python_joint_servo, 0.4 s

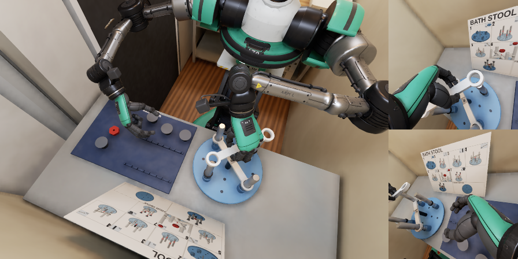R joints 50 68 -41 98 113 -65 31, 482 -214 222, -36 74 -57, 92 19 -33, 50, tips 15 14 124, 23 79 125, 7 79 125, -10 40 66, -21 39 59. L joints 104 26 -87 105 70 -112 126, 477 62 270, 2 -9 -100, -61 -79 6, 19, tips 15 -29 124, 24 -63 125, 6 -64 125, -10 -43 56, -22 -41 51. Torso joints 276. Base. Camera 715 36 804, -42 -17 -89, -43 90 2
right.servo_j([0.864, 1.188, -0.708, 1.718, 1.965, -1.135, 0.544])
right.gripper.move(0.050)
right.move_thumb(0.015, 0.014, 0.124)
right.move_index(0.023, 0.079, 0.125)
right.move_middle(0.007, 0.079, 0.125)
right.move_ring(-0.010, 0.040, 0.066)
right.move_little(-0.021, 0.039, 0.059)
left.servo_j([1.821, 0.454, -1.526, 1.827, 1.228, -1.963, 2.199])
left.gripper.move(0.019)
left.move_thumb(0.015, -0.029, 0.124)
left.move_index(0.024, -0.063, 0.125)
left.move_middle(0.006, -0.064, 0.125)
left.move_ring(-0.010, -0.043, 0.056)
left.move_little(-0.022, -0.041, 0.051)
torso.move(0.276)
base.move(0.000, 0.000, 0.000)

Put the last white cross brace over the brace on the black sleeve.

right.servo_j([0.858, 1.200, -0.705, 1.619, 1.887, -1.183, 0.197])
right.gripper.move(0.049)
right.move_thumb(0.015, 0.015, 0.124)
right.move_index(0.023, 0.080, 0.125)
right.move_ring(-0.010, 0.040, 0.065)
right.move_little(-0.022, 0.039, 0.059)
left.servo_j([1.889, 0.400, -1.661, 1.803, 1.263, -1.941, 2.223])
left.gripper.move(0.004)
left.move_thumb(0.016, -0.044, 0.120)
left.move_index(0.023, -0.056, 0.123)
left.move_middle(0.005, -0.057, 0.122)
left.move_little(-0.021, -0.041, 0.052)
torso.move(0.277)
